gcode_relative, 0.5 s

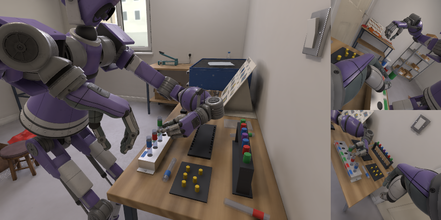R 376 -286 984, 0 0 -100, 87 50 0, 19, tips 15 30 125, 21 64 125, 4 64 125, -12 64 122. L 385 -27 888, -93 -17 -32, -17 98 0, 5, tips 15 -32 124, 16 -59 126, 6 -44 65, -10 -42 58. Base. Camera 588 -564 1190, -31 88 -37, 95 32 -2

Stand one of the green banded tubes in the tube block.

T1 G91 G1 X0.0 Y0.0 Z0.0 A0.0 B0.0 C0.0 S19.5
T2 G91 G1 X-0.2 Y-0.8 Z-11.4 A0.0 B0.0 C0.0 S0.0
